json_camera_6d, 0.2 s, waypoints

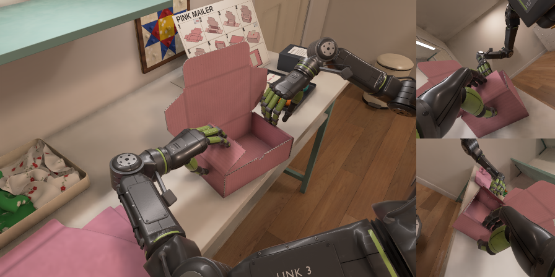R 205 -56 865, -21 84 50, -76 17 -62, 36, tips 15 21 124, 21 72 125, 4 72 126, -13 73 122, -28 74 109. L 15 46 735, 55 28 79, -57 81 12, 71, tips 15 -5 125, 21 -90 126, 4 -92 125, -13 -92 122, -28 -93 108. Base. Camera 596, 0 -77 -64
{"right": {"position": [0.205, -0.056, 0.865], "rotation": [0.608, 0.515, -0.605, -0.765, 0.173, -0.621], "gripper": 0.036, "thumb": [0.015, 0.021, 0.124], "index": [0.021, 0.072, 0.125], "middle": [0.004, 0.072, 0.126], "ring": [-0.013, 0.073, 0.122], "little": [-0.028, 0.074, 0.109]}, "left": {"position": [0.015, 0.046, 0.735], "rotation": [0.606, 0.516, -0.606, -0.573, 0.811, 0.118], "gripper": 0.071, "thumb": [0.015, -0.005, 0.125], "index": [0.021, -0.090, 0.126], "middle": [0.004, -0.092, 0.125], "ring": [-0.013, -0.092, 0.122], "little": [-0.028, -0.093, 0.108]}, "base": [0.000, 0.000, 0.000]}

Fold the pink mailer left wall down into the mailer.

{"right": {"position": [0.205, -0.049, 0.870], "rotation": [0.609, 0.506, -0.610, -0.769, 0.188, -0.611], "gripper": 0.039, "thumb": [0.015, 0.021, 0.124], "index": [0.021, 0.072, 0.125], "middle": [0.004, 0.079, 0.128], "ring": [-0.013, 0.073, 0.122], "little": [-0.028, 0.075, 0.109]}, "left": {"position": [0.020, 0.048, 0.742], "rotation": [0.605, 0.516, -0.607, -0.624, 0.781, 0.041], "gripper": 0.037, "thumb": [0.016, -0.029, 0.123], "index": [0.021, -0.077, 0.125], "middle": [0.004, -0.084, 0.125], "ring": [-0.013, -0.088, 0.122], "little": [-0.028, -0.090, 0.109]}, "base": [0.000, 0.000, 0.000]}
